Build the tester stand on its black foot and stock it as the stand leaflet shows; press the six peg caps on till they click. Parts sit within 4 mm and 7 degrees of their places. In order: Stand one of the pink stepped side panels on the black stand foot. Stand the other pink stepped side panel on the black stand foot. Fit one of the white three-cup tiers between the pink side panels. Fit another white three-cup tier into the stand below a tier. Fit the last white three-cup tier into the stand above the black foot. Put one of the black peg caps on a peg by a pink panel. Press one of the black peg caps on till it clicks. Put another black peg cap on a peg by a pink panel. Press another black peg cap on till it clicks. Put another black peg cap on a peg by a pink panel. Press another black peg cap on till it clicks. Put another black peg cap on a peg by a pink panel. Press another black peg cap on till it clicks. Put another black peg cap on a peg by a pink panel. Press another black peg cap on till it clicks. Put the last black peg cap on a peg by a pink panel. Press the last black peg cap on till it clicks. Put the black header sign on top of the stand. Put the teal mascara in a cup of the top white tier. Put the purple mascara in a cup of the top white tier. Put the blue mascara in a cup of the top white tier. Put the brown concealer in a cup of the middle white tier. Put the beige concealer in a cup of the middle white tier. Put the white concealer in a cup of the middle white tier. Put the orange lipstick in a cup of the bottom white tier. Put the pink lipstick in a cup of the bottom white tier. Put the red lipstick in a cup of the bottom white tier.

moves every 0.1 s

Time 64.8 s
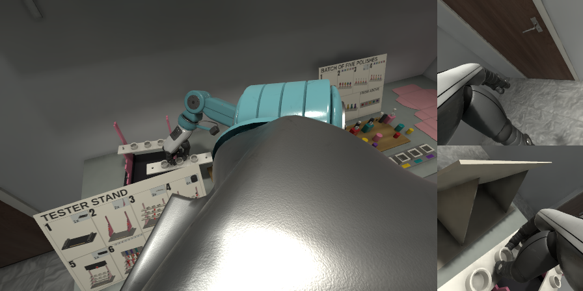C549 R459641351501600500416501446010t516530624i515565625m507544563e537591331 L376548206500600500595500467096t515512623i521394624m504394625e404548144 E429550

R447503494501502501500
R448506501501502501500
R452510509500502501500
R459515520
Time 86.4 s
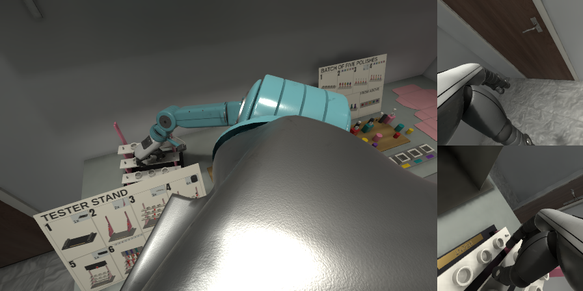C549 R434650358491598518410500457022t515521624i516573626m506543574e522582345 L376548206500600500594500467096t515512623i521394624m504394625e404548144 E429550

R532466511501513499500
R538474514501516499500
R539481515500517499500
R536486513500516499500
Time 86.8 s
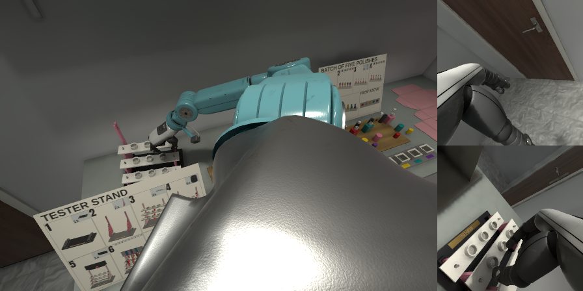C549 R449639364497598521402501479022t515521624i516573626m506543574e537564351 L376548206500600500594500467096t515512623i521394624m504394625e404548144 E429550

R532489510500514499500e526478498
R534491509501515499500e535504482
R541492511501518498500e542517471
R546494511502519498500e542517466
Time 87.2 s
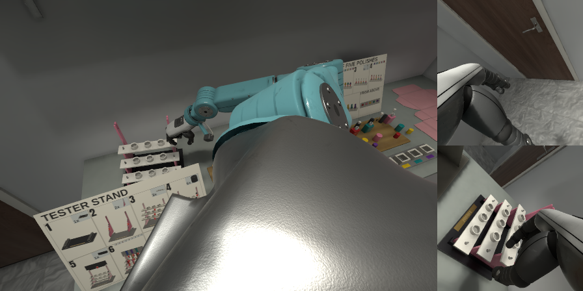C549 R465635368503598522400503502022t515521624i516573626m506543574e551562345 L376548206500600500594500467096t515512623i521394624m504394625e404548144 E429550

R547499509502519498500e537517464
R547503506502519498500e534523456
R549504504501520498500e530527450
R548504501501519498500e524528447
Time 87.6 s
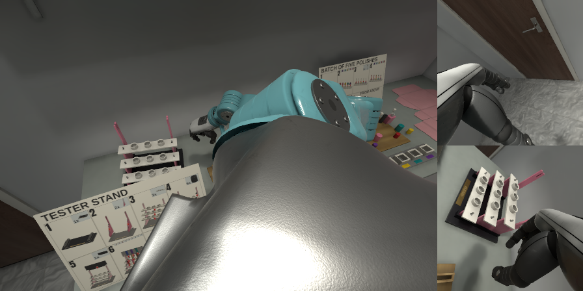C549 R486636370511597522405504530022t515521624i516573626m506543574e565571327 L376548206500600500595500467096t515512623i521394624m504394625e404548144 E429550

R547504499501519498500e519521451
R545505499502519498500e513520451
R544507499502519498500e509517453
R544508498501519498500e507512458
